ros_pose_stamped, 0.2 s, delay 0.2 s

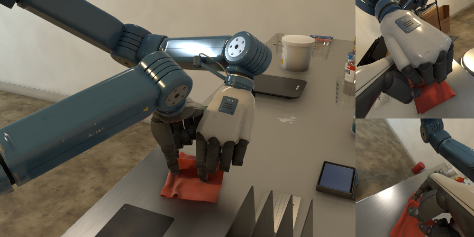R 665 209 31, 12 6 -99, -40 92 0, 10, tips 21 44 176, 22 89 178, 9 61 105, -14 57 94, -31 56 85. L 742 221 21, -12 0 -99, -9 100 1, 7, tips 22 -47 176, 22 -88 177, 9 -62 102, -14 -58 91, -30 -56 82. Camera 1021 -496 530, -40 80 -44, 90 44 -1
right_pose: {position: {x: 0.6648, y: 0.2087, z: 0.0306}, orientation: {x: -0.204, y: 0.977, z: 0.014, w: 0.066}}
right_gripper: {position: 0.0099}
right_thumb: {thumb_x: 0.0214, thumb_y: 0.0441, thumb_z: 0.1764}
right_index: {index_x: 0.0219, index_y: 0.0892, index_z: 0.1780}
right_middle: {middle_x: 0.0090, middle_y: 0.0615, middle_z: 0.1048}
right_ring: {ring_x: -0.0142, ring_y: 0.0572, ring_z: 0.0937}
right_little: {little_x: -0.0307, little_y: 0.0556, little_z: 0.0845}
left_pose: {position: {x: 0.7415, y: 0.2211, z: 0.0209}, orientation: {x: 0.045, y: -0.997, z: -0.003, w: 0.060}}
left_gripper: {position: 0.0069}
left_thumb: {thumb_x: 0.0217, thumb_y: -0.0466, thumb_z: 0.1757}
left_index: {index_x: 0.0220, index_y: -0.0878, index_z: 0.1771}
left_middle: {middle_x: 0.0087, middle_y: -0.0617, middle_z: 0.1022}
left_ring: {ring_x: -0.0142, ring_y: -0.0577, ring_z: 0.0909}
left_little: {little_x: -0.0302, little_y: -0.0561, little_z: 0.0822}

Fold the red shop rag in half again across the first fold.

right_pose: {position: {x: 0.6644, y: 0.2081, z: 0.0241}, orientation: {x: -0.202, y: 0.977, z: 0.013, w: 0.065}}
right_gripper: {position: 0.0103}
right_thumb: {thumb_x: 0.0216, thumb_y: 0.0433, thumb_z: 0.1770}
right_index: {index_x: 0.0219, index_y: 0.0890, index_z: 0.1777}
right_middle: {middle_x: 0.0080, middle_y: 0.0623, middle_z: 0.1054}
right_ring: {ring_x: -0.0142, ring_y: 0.0572, ring_z: 0.0940}
right_little: {little_x: -0.0304, little_y: 0.0558, little_z: 0.0848}
left_pose: {position: {x: 0.7412, y: 0.2216, z: 0.0166}, orientation: {x: 0.046, y: -0.997, z: -0.003, w: 0.061}}
left_gripper: {position: 0.0106}
left_thumb: {thumb_x: 0.0208, thumb_y: -0.0436, thumb_z: 0.1762}
left_index: {index_x: 0.0214, index_y: -0.0894, index_z: 0.1776}
left_middle: {middle_x: 0.0087, middle_y: -0.0617, middle_z: 0.1032}
left_ring: {ring_x: -0.0142, ring_y: -0.0577, ring_z: 0.0916}
left_little: {little_x: -0.0296, little_y: -0.0561, little_z: 0.0821}
